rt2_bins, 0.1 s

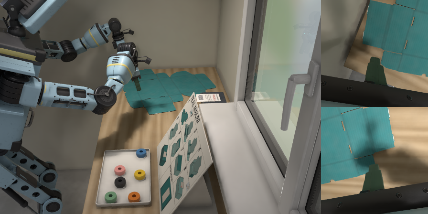R 594 -36 118, 21 -3 -98, -14 -99 0, 0. L 650 378 117, 20 -3 -98, -14 -99 0, 0. Base. Camera 152 -1449 876, 32 80 -51, 93 -38 -2

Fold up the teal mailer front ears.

0 128 126 121 128 128 128 254 127 126 121 128 128 128 255 128 128 128
